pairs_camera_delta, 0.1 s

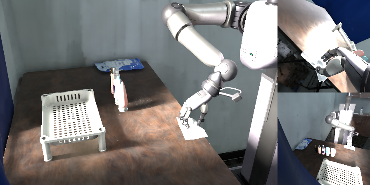R 182 103 952, -1 89 46, -97 11 -24, 27, tips 13 23 103, 17 63 105, 4 62 105, -10 60 102. Camera 1325, 0 -89 -46

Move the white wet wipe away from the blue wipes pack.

position x=+0 y=+1 z=+1 rotation rx=+0.1 ry=+0.1 rz=-0.2 grip=-14 thumb thumb_x=+1 thumb_y=+9 thumb_z=-2 index index_x=+1 index_y=-6 index_z=-1 middle middle_x=+0 middle_y=-3 middle_z=-1 ring ring_x=+0 ring_y=+0 ring_z=+0
